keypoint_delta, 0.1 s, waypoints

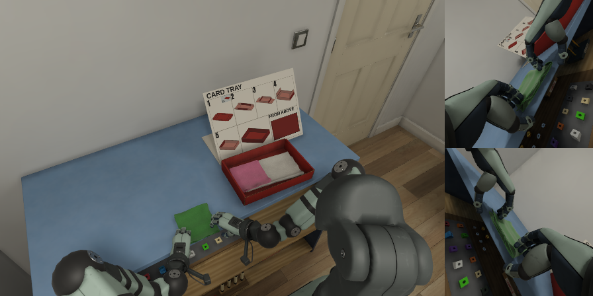R -11 905 511, -39 88 26, -74 -47 48, 34, tips 13 16 104, 18 63 105, 3 63 105, -11 63 102. L -114 904 460, -1 89 47, 1 47 -89, 37, tips 13 -15 104, 18 -65 105, 4 -64 105, -10 -64 102. Base. Camera 911, 0 71 71, 100 0 0

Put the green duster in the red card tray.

R498504502492495505508505495t500505500i500496500m500494500r500495500 L500503506500496506500508486t500493500i500506500m500505500r500506500 B500500500
